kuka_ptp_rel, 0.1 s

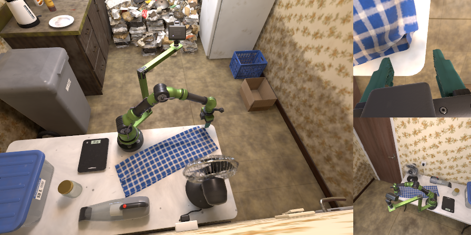R joints -56 43 -9 77 -13 72 150, 326 398 821, 0 0 -100, -83 55 0, 60. Camera 534 -223 1819, -32 44 -84, 78 62 3

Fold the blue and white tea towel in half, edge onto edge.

PTP_REL {A1 -0.06, A2 0.01, A3 -0.01, A4 0.10, A5 0.06, A6 -0.13, A7 0.08}
